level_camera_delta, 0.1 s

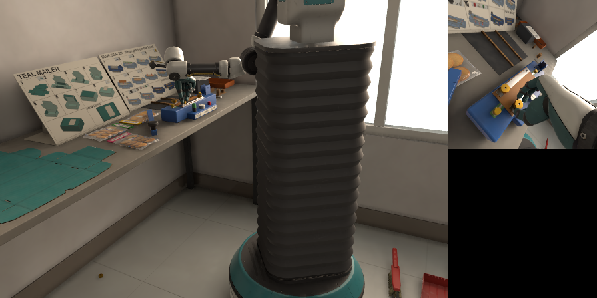R -194 411 1571, 0 100 1, 22 -1 97, 21, tips 15 29 124, 24 65 125, 7 63 124, -10 42 57, -22 41 52. Base. Camera 1277, -2 38 92, 100 5 0

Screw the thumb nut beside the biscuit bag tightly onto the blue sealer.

R499501500499478500504t500497499i500504500m500504500r500500501l500500501 B500500500
